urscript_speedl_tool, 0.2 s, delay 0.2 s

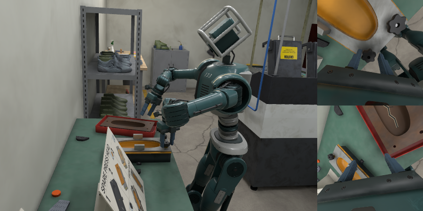R -42 531 1458, -41 90 -13, 44 32 84, 80. L 76 601 1225, -1 100 2, 84 0 55, 47. Base. Camera 697, 2 31 95, 100 -6 0

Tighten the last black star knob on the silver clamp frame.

speedl(in_tool([0.000, 0.000, 0.000, 0.00, 0.00, 0.00]), a=5) # right
rq_move(69) # right
speedl(in_tool([0.000, 0.000, 0.000, 0.02, 0.03, -1.92]), a=5) # left
rq_move(147) # left
set_base([0.000, 0.000, 0.00])
